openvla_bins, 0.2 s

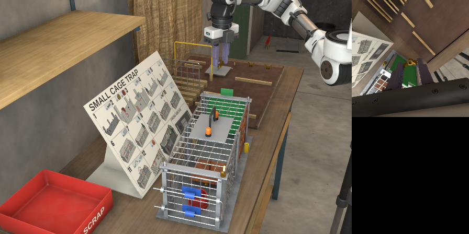R 150 -190 1291, 2 86 51, 83 -30 48, 31. Base. Camera 732, -2 -86 -51

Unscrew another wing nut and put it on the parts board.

141 119 161 128 145 136 0 128 128 128
